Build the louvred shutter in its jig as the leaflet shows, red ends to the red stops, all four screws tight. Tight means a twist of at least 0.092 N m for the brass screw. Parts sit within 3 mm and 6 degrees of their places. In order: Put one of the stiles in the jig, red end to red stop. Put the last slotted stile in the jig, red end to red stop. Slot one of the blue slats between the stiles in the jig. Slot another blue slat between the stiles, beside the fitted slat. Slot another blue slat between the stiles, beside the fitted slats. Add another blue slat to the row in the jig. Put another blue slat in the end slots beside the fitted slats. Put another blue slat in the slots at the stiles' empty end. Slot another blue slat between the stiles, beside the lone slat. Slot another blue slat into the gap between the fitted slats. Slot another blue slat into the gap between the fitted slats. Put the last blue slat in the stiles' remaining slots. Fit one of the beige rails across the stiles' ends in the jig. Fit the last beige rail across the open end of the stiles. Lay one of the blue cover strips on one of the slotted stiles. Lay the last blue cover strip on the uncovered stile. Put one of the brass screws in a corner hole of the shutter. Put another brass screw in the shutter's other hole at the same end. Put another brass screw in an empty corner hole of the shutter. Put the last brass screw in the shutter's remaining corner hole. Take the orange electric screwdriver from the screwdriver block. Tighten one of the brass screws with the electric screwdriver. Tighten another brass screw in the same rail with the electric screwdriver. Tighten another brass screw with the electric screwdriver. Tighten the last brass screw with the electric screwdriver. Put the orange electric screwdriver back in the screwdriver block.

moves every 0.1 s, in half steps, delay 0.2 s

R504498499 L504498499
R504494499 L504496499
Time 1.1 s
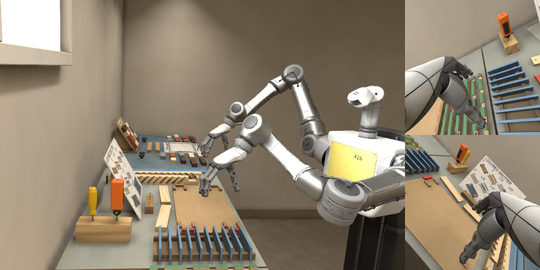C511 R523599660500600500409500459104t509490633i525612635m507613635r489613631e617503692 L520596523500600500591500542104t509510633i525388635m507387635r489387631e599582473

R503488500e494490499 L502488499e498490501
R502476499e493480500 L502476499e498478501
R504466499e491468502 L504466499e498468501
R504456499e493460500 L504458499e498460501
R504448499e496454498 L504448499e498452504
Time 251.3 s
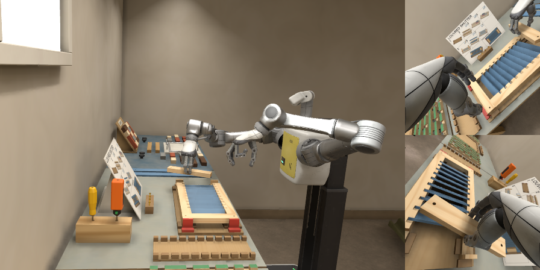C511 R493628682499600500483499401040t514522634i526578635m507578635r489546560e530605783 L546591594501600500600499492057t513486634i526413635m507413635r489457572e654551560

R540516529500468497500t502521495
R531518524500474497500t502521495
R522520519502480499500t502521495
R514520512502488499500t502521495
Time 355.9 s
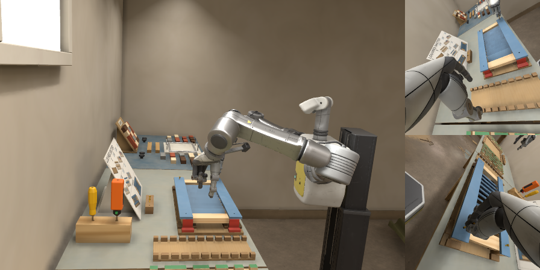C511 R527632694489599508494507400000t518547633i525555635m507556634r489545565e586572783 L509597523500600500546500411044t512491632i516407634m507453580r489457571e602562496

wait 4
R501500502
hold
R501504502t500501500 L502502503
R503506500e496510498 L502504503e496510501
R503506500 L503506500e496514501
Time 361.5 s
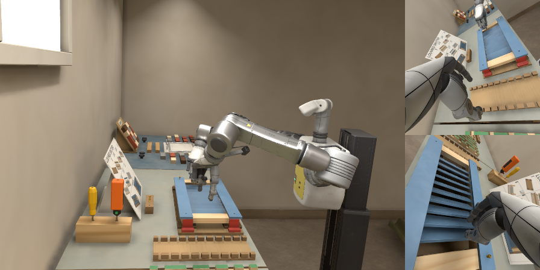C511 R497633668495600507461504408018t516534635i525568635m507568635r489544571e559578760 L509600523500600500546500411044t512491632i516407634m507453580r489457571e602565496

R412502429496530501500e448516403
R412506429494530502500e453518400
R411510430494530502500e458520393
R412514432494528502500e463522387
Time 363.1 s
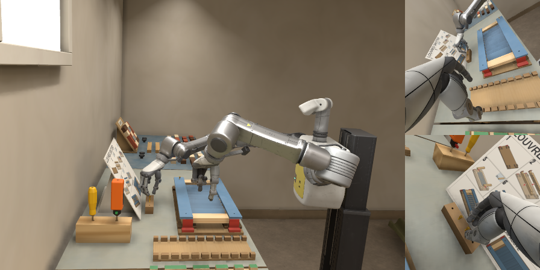C511 R449642631499600500420499440018t516534635i525568635m507568635r489544571e538589703 L509600523500600500546500411044t512491632i516407634m507453580r489457571e603564496

R504500502
R504504502
R504508502
R504514502
R502518503
R502516503
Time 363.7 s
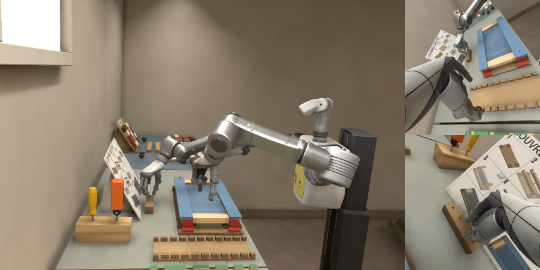C511 R449643631499600500420499440018t516534635i525568635m507568635r489544571e538589703 L509600523500600500546500411044t512491632i516407634m507453580r489457571e603564496

R504510502
hold
hold
hold
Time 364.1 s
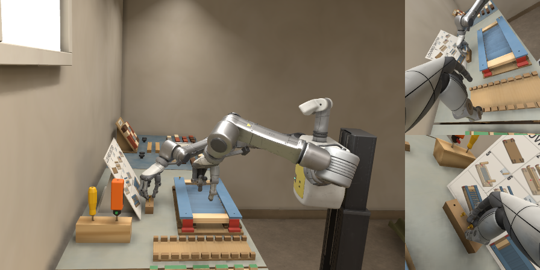C511 R449647631500600500420500440018t516534635i525568635m507568635r489544571e538592703 L509600523500600500546500411044t512491632i516407634m507453580r489457571e603564496

Rt501503500i500498500m500497500
Rt501506500i500495500m500495500
Ri500495500m500495500
Rt501505500i500495500m500495500
Rt501505500i500495500m500495500
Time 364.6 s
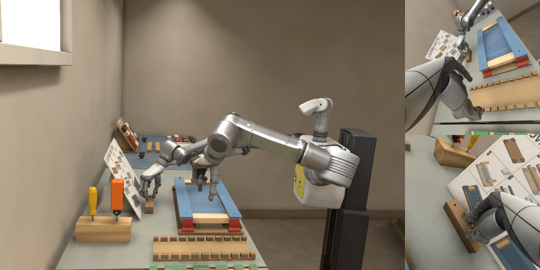C511 R449647631499600500420499440010t516538635i525565636m507564635r489544571e538591703 L509600523500600500546500411044t512491632i516407634m507453580r489457571e603564496

Rt501505500i500495500m500495500
Rt501505500i500494500m500494500
Rt500503499i500498499m500498499
Rt500505497i499498498m500498498r500500498
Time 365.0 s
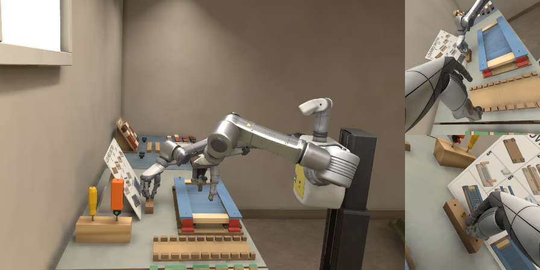C511 R449647631499600500420499440000t517543635i525559636m507559636r489544571e538591703 L509600523500600500546500411044t512491632i516407634m507453580r489457571e603564496

Rt500505498r500500497
Rt500506498i500497499m500497499r500500497
R504496502t500505499r500500497
R502492503t500504499r500500497
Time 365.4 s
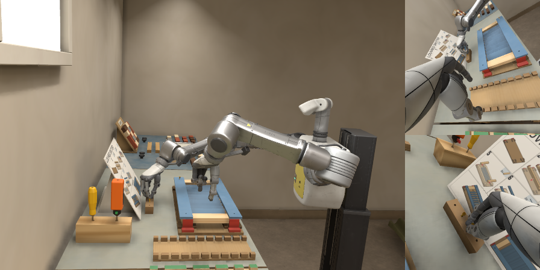C511 R449647631499600500420499440000t518546634i525558635m507556634r489544569e538591703 L509600523500600500546500411044t512491632i516407634m507453580r489457571e603564496

R502486503t500504499r500501497
R502480503t500504499
R504472502t500504499
R504464502t500504499
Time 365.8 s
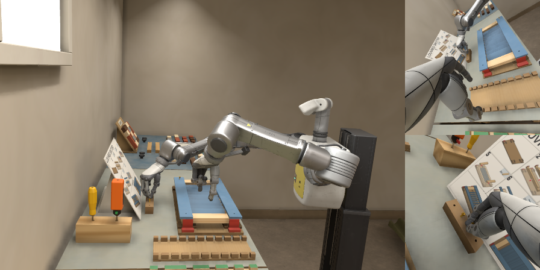C511 R449646631499600500420499440000t518547634i526557635m507555634r489544565e538591703 L509600523500600500546500411044t512491632i516407634m507453580r489457571e603564496

R508456501t500504499r500500499
R513454497t500504499e501468494
R524454492502500499500e503466498
R538460483500498497500
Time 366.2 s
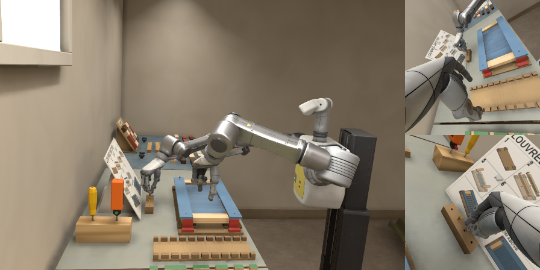C511 R449640631499600500420499440000t518547634i526557635m507554634r489545564e538588704 L509600523500600500546500411044t512491632i516407634m507453580r489457571e603564496

R559466475500494500500
R577476466500494500500
R593484456500492500500
R598490450499492498500
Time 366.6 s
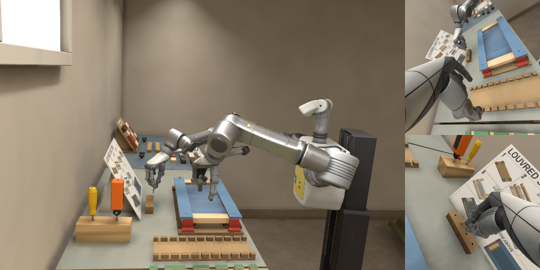C511 R458631627499600500422500438000t518547634i526557635m507554634r489545563e539580709 L509600523500600500546500411044t512491632i516407634m507453580r489457571e603565496

R602490452499492498500e502484509
R605486452500492497500
R607486455500494497500
R605488457499494498500
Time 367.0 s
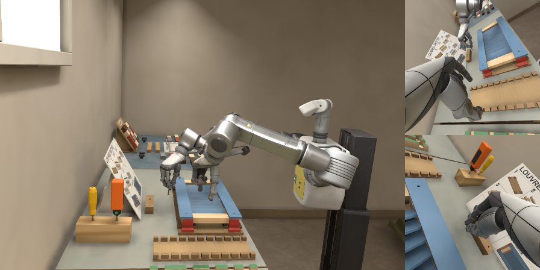C511 R477629617499600500425499434000t518547634i526557635m507554634r489545563e540576713 L509600523500600500546500411044t512491632i516407634m507453580r489457571e603565496

R604490458499494498500
R604492458e501486484
R604492455500496497500e500482474
R603492453502496499500
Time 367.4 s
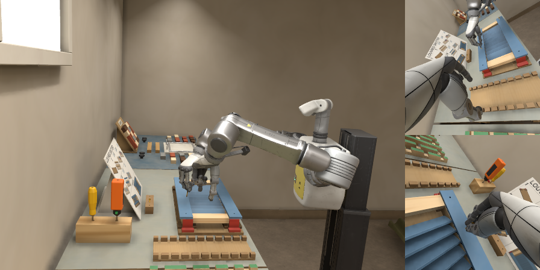C511 R496627609499600500427499431000t518547634i526557635m507554634r489545563e540575713 L509600523500600500546500411044t512491632i516407634m507453580r489457571e602565496

R602496452500496500500
R602500452499496498500
R597502453500496497500
R593502454502494499500e501492446
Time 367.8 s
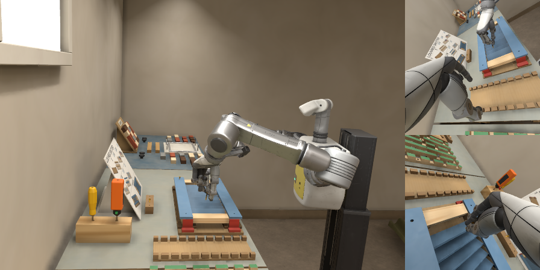C511 R516626599499600500429499430000t518547634i526557635m507554634r489545563e540572707 L509600523500600500546500411044t512491632i516407634m507453580r489457571e602565496

R581504458e502494448
R566508467e501502459
R546512477499498498500e500510470
R531514488e500510480
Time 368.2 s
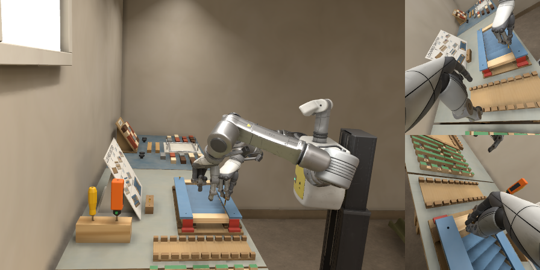C511 R535627589500600501431500428000t518547634i526557635m507554634r489545563e540570697 L509600523500600500546500411044t512491632i516407634m507453580r489457571e602565496

R515516496
R507514500
R504510502
R504506502
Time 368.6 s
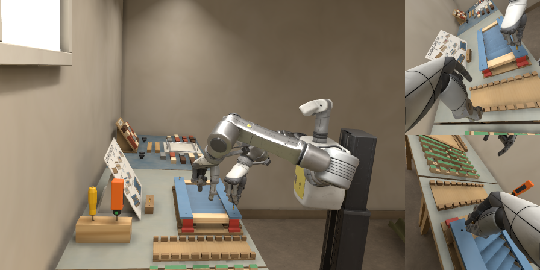C511 R541630586500600500432500427000t518547634i526557635m507554634r489545563e540572693 L509600523500600500546500411044t512491632i516407634m507453580r489457571e602565496

hold
hold
hold
R501498502504500495500
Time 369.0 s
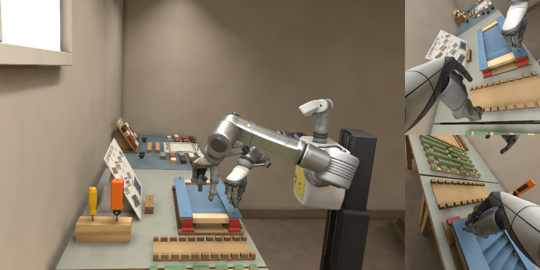C511 R542631586500600500432500427000t518547634i526557635m507554634r489545563e540573693 L509600523500600500546500411044t512491632i516407634m507453580r489457571e602565496

R503498500509500488500
R503498500511500484500
R501500502511500484500
R500498500507500490500
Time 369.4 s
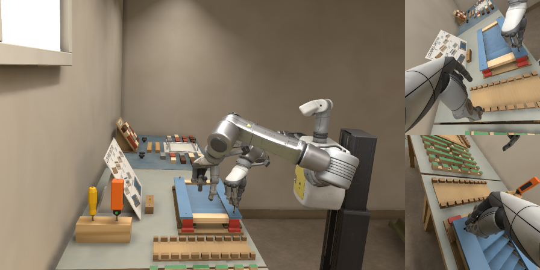C511 R542632586507600505432509427000t518547634i526557635m507554634r489545563e541572691 L509600523500600500546500411044t512491632i516407634m507453580r489457571e602565496

hold
hold
R502498503
hold
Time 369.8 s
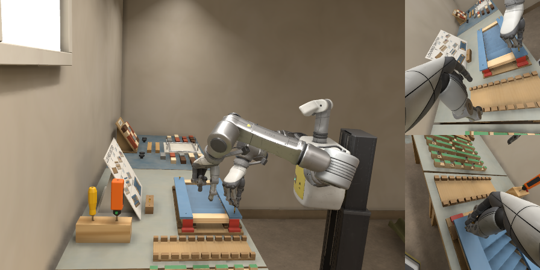C511 R542632586512599508433514427000t518547634i526557635m507554634r489545563e541571690 L509600523500600500546500411044t512491632i516407634m507453580r489457571e602565496

hold
hold
R501500502
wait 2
R502498503
hold
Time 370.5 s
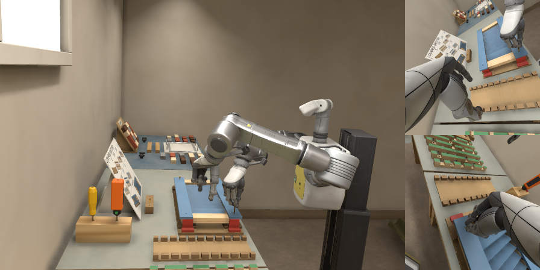C511 R542632586512599508433514427000t518547634i526557635m507554634r489545563e541571690 L509600523500600500546500411044t512491632i516407634m507453580r489457571e602565496

hold
R501500502 L502500503
R501502502 L502502503
R503506500e500506497 L502504503e496508501
R504506502e500508497 L504504502e496512501
R502506503 L504504502e496512501
R501502502 L501504502e496510501
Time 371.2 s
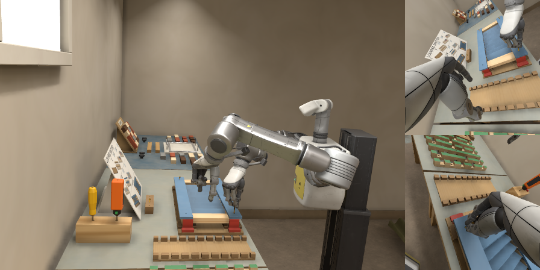C511 R542633586512599508433514427000t518547634i526557635m507554634r489545563e541572690 L509601523500600500546500411044t512491632i516407634m507453580r489457571e602566496

R501502502
hold
hold
hold
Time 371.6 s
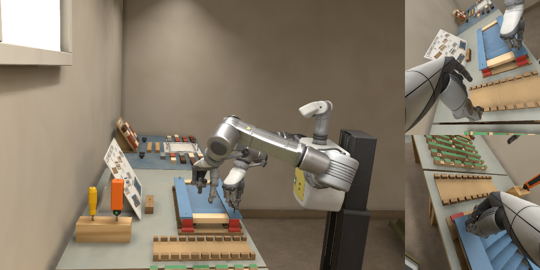C511 R542634586512599508433514427000t518547634i526557635m507554634r489545563e541573690 L509602523500600500546500411044t512491632i516407634m507453580r489457571e602567496

R503500500499500498500 L504498502
R500502497497500500500
R500504497497500500500
R500506500
R502506503
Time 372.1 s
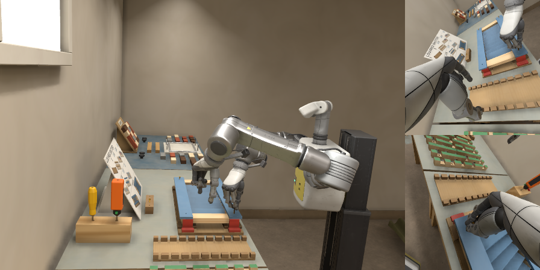C511 R542634585512599507433514427000t518547634i526557635m507554634r489545563e541574690 L509602523500600500546500411044t512491632i516407634m507453580r489457571e602567496

R502506503
R502508503
R504512502
R504510502
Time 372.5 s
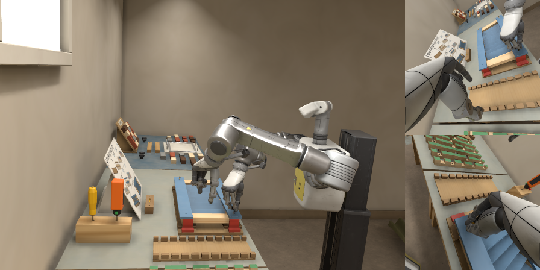C511 R541636585513599507433514427000t518547634i526557635m507554634r489545563e541575690 L509602523500600500546500411044t512491632i516407634m507453580r489457571e602567496

R502508503
hold
hold
hold
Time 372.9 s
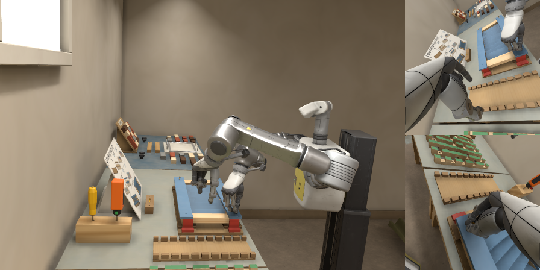C511 R542638586513599507433514427000t518547634i526557635m507554634r489545563e540576690 L509602523500600500546500411044t512491632i516407634m507453580r489457571e602567496

Rt500502499i499498500m500501500r500500501
Rt499496500i500503501m500506501r500499503
Rt498489500i501508500m500511501r500499506
Rt498487501i501511501m500512501r500499506
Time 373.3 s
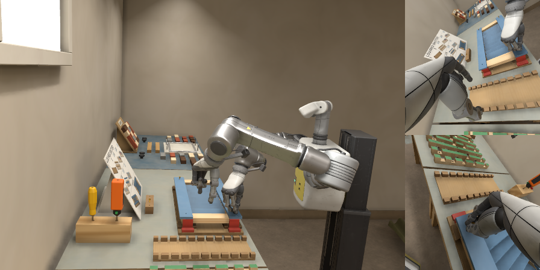C511 R542638586513599507433514427000t518547634i526558636m507555634r489545564e540577690 L509602523500600500546500411044t512491632i516407634m507453580r489457571e602567496

Ri500509500r500500505
Rt499496500i499506500
R501500502i499505499
Ri499503500
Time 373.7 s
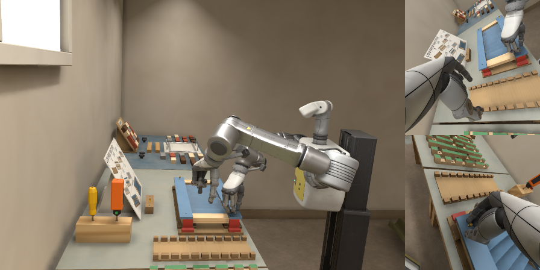C511 R542638586512599507433513427017t516534635i526567635m507567635r489544571e540577690 L509602523500600500546500411044t512491632i516407634m507453580r489457571e602567496

R501496502
R501488504
R495478506i500499500
R483472511498500501500i501497500
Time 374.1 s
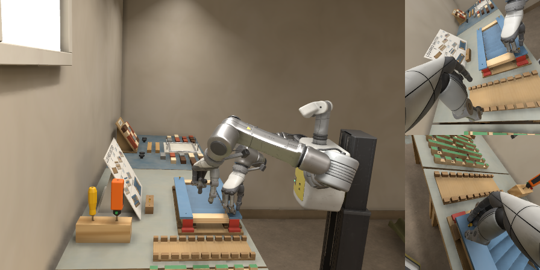C511 R541638586513599507433514427019t516534634i525571635m507568635r489544572e540577690 L509602523500600500546500411044t512491632i516407634m507453580r489457571e602567496

R465470517498502501500
R447474526498504501500
R427482533498504504500
R414492539498506504500e497506532
